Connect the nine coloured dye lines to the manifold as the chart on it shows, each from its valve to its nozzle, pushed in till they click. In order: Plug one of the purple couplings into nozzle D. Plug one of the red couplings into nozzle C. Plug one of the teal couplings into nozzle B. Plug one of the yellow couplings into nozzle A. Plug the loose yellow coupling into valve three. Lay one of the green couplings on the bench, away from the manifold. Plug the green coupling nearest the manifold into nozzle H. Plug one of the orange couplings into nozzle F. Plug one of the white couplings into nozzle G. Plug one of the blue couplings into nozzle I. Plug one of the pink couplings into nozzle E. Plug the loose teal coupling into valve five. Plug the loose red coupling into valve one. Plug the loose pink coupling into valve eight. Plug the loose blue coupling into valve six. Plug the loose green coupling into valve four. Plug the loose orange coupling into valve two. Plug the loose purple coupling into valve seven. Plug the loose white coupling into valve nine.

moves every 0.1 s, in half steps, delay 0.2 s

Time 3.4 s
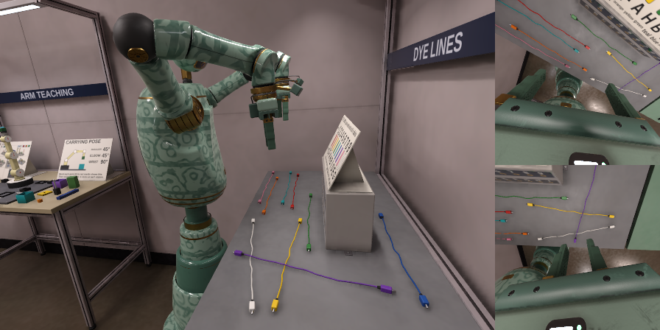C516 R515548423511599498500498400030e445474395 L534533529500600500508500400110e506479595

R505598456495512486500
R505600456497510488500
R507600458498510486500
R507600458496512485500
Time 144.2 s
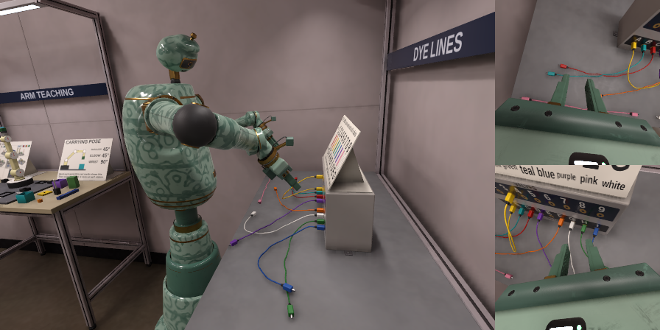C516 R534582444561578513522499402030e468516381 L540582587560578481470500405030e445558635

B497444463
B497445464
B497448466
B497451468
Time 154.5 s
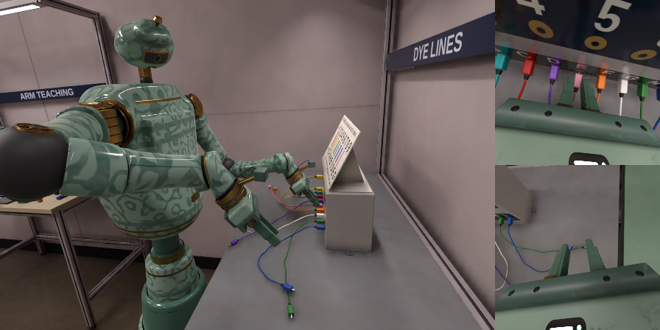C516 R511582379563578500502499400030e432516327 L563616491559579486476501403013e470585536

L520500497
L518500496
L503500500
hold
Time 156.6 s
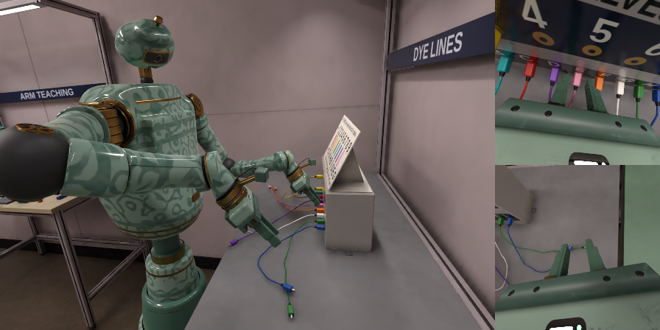C516 R511582379563578500502499400030e432516327 L560609492560579486477500403030e469585537

L452408544500488500500
L457416555500484500500
L468444576502474501500
L481474598502466501500
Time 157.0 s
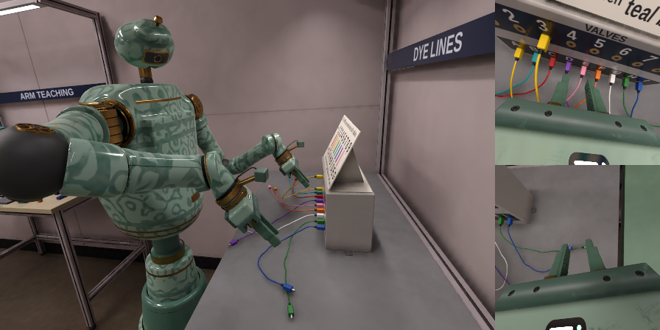C516 R511582379563578500502499400030e432516327 L552592500561578490485500401030e465586539

L491494608500460500500
L495504611500460500500
L496506609502460501500e480498523
L495506611502458501500e485496524
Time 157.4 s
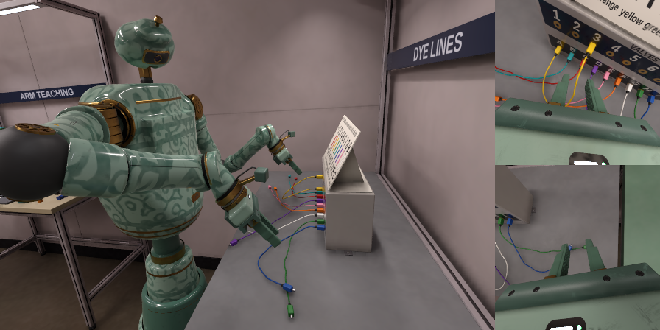C516 R511582379563578500502499400030e431516327 L549590521562578506510499401030e460587542

L493506610500458500500
L494508608500460500500
L494508608502460501500
L493506610502460501500
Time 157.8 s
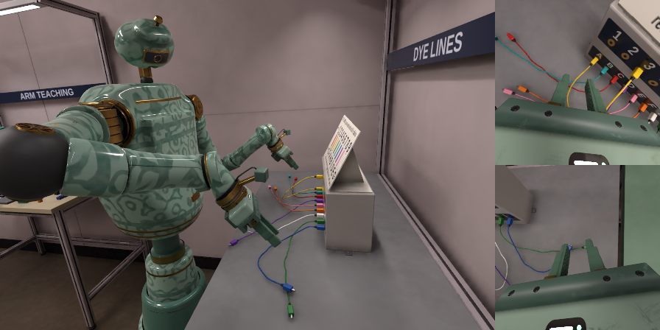C516 R511582379563578500502499400030e432516327 L548591544557579523539499408030e457586546

L493504607501460498500e502494517
L493506607501460498500e506492519
L493508607500460500500e511490518
L495512606500460500500e514486518
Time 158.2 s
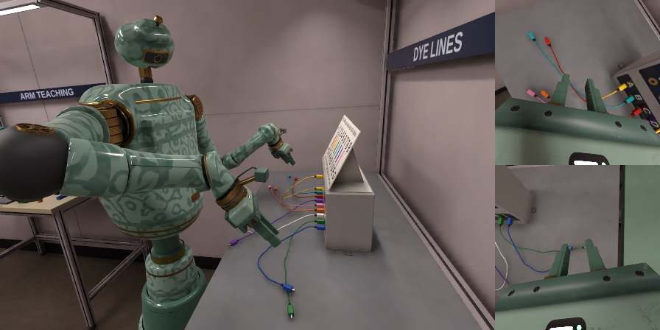C516 R511582379563578500502499400030e432516327 L547593566548579539563499423030e457585549

L503528602500460500500e517484520
L510544600500460500500e523482522
L514556598501460498500e530480523
L518560596503460500500e536474522
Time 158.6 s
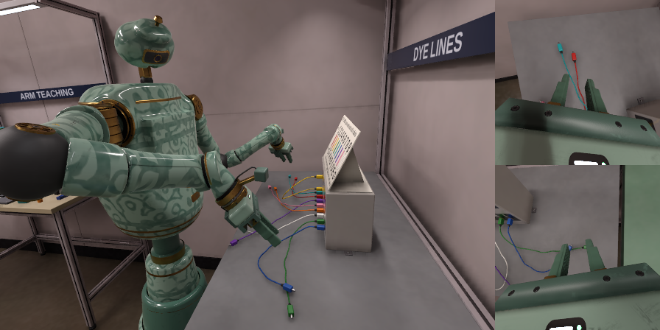C516 R511582379563578500502499400030e432516327 L547599588535579550583499444030e461582554

L519560594503462500500
L519556589500464500500
L513546572498472499500
L510532550501480498500
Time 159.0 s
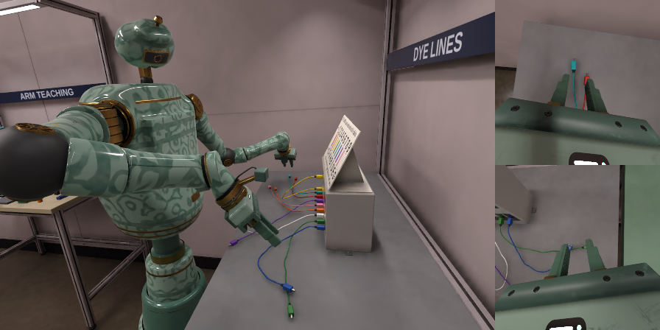C516 R511582379563578500502499400030e432516327 L551611608519579558595500470030e471575558

L504516525501490498500
hold
L500500500
hold
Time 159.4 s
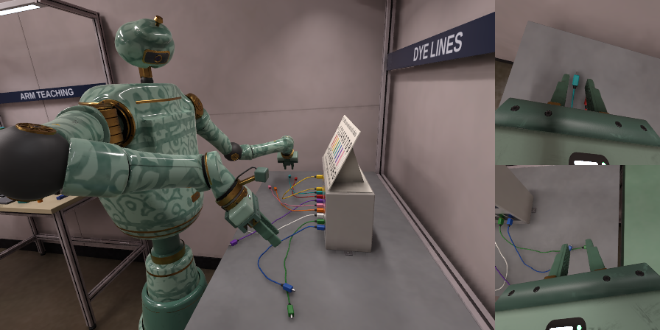C516 R511582379563578500502499400030e432516327 L552616615514579560598499479030e476571559

hold
hold
L500498500
hold
L500498500
L500498500
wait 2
L500514503500498500500
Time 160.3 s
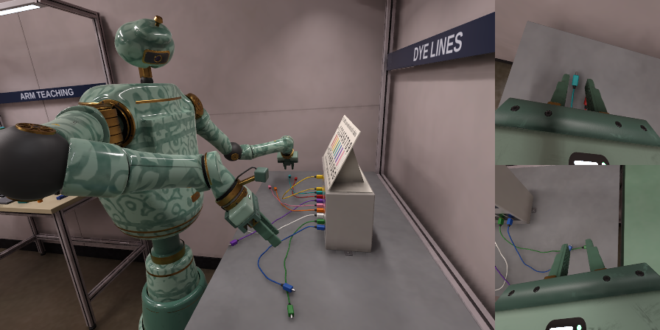C516 R511582379563578500502499400030e432516327 L553616615514579560598499478030e476571559

L501530506500496500500
L502546507502494501500
L501552508502494501500
L502544507500496500500
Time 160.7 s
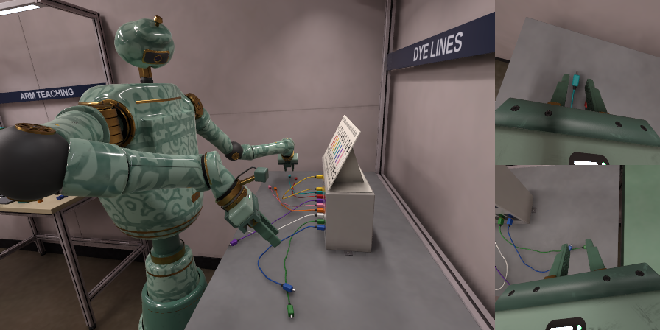C516 R511582379563578500502499400030e432516327 L553623616511579561598500482030e479570558

L502530504500496500500
L499516502
hold
hold
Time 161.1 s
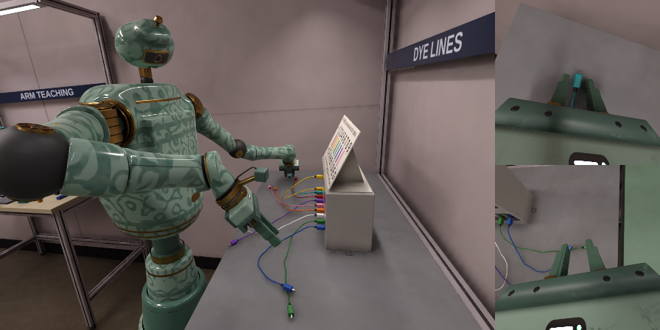C516 R511582379563578500502499400030e432516327 L553629617509579561599501484030e483568557

hold
L500498500500500500470
hold
hold
hold
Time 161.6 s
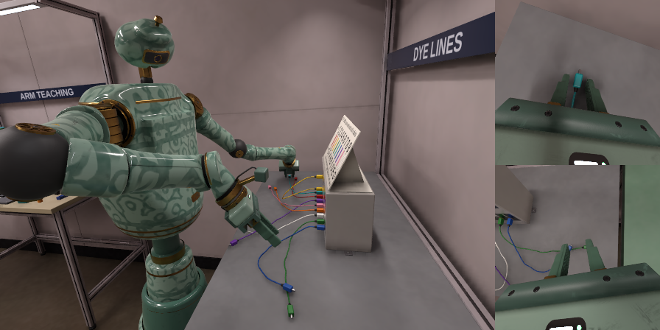C516 R511582379563578500502499400030e432516327 L553629617510579561599500484013e483568557

L499488494500504500500
L496464482500510500500
L486450462500520500500
L469450437500528500500e412550504
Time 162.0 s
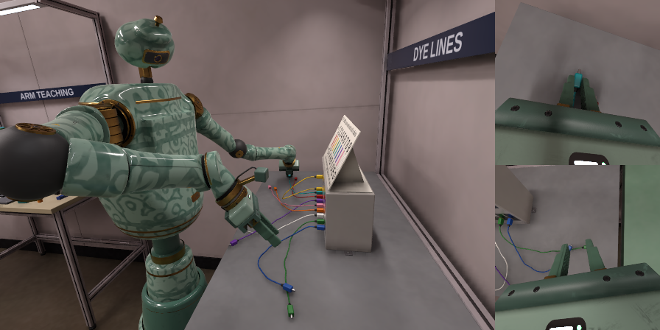C516 R511582379563578500502499400030e432516327 L553627616511579561598501482013e479570557

L454460421500534500500
L446466415500536500500
L445470414499536502500
L446472412499536502500e412524494
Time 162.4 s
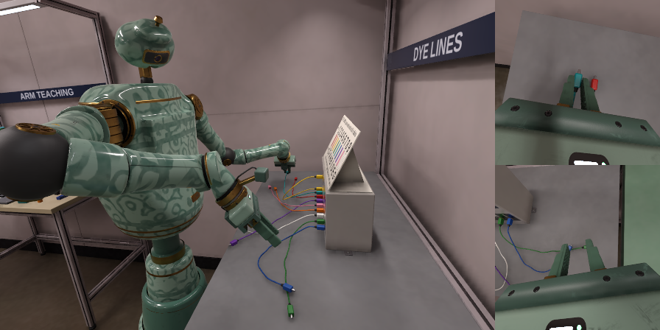C516 R511582379563578500502499400030e432516327 L546617602524578557592500461013e459580557

L447474411499536502500e418516496
L451472409499538502500e425510497
L469466404500536500500e449506492
L494460401500534500500e484506488
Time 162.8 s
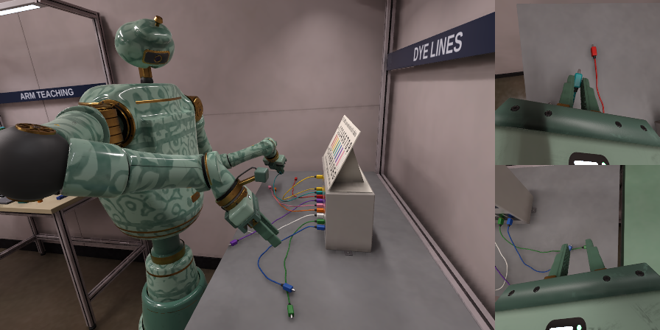C516 R511582379563578500502499400030e432516327 L535611584538579549579500439013e442584556

L513456400499534502500
L523454400499534502500
L525452399500534500500
L525452399500534500500e542506477
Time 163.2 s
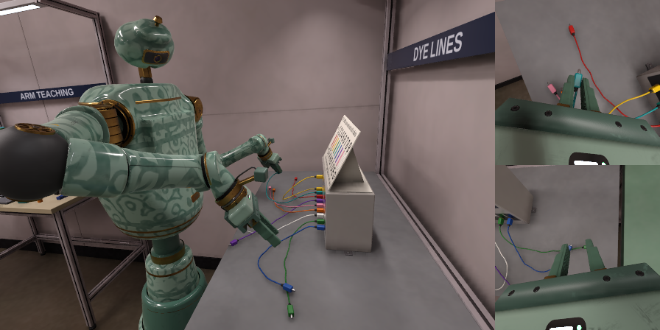C516 R511582379563578500502499400030e432516327 L535601561550578537559500419013e442586553

L525452399500534500500e548506473
L525454399499534502500e552506467
L524462398497534500500e549504464
L523474395498534499500e544500468
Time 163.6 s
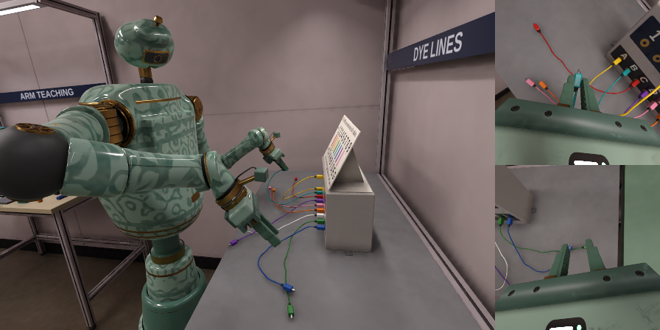C516 R511582379563578500502499400030e432516327 L539592543557578526540501409013e451587547

L523486392500536500500e539500472
L523494390500536500500e539496474
L523498390500536500500
L522500387497538500500
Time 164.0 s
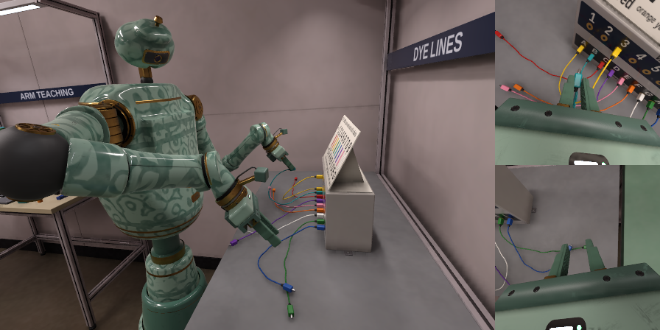C516 R511582379563578500502499400030e432516327 L544587521561578511516501401013e460587540

L531508396497538500500
L543522412498538499500
L548530439498530499500
L542528467498522499500
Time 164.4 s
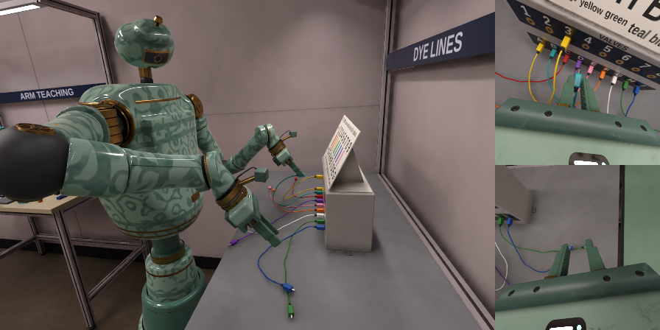C516 R511582379563578500502499400030e432516327 L550588498562579494490501401013e469585536

L528520489498512499500
L513510500
hold
L499500502
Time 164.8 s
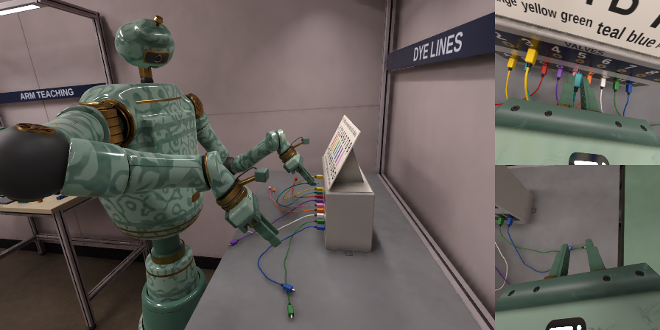C516 R511582379563578500502499400030e432516327 L558593491561578485476500403013e472583537

hold
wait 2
L504500501
L508500499
L511500498
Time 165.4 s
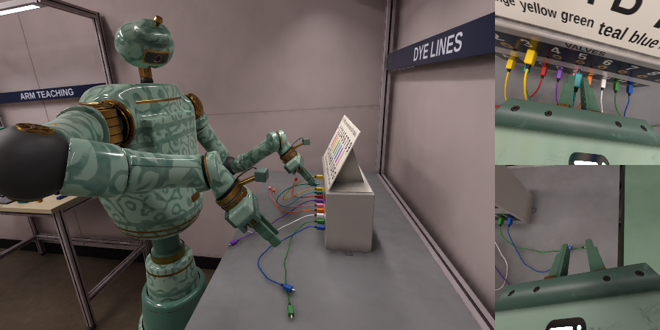C516 R511582379563578500502499400030e432516327 L559593491561578485477500403013e472583537

L511500498
L511500498
L510498497
L508498499
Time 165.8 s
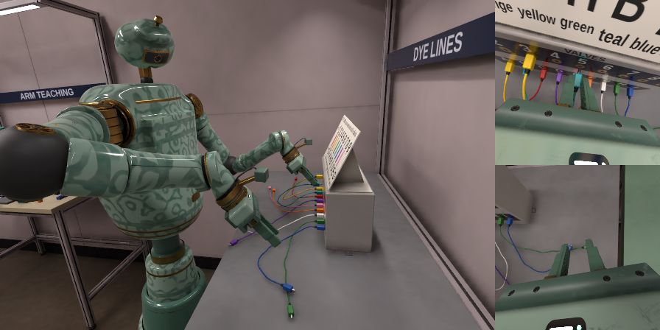C516 R511582379563578500502499400030e432516327 L561594491561578485477500403013e474583537

L508500499
L511500498
L514500498500500500500
L515500496
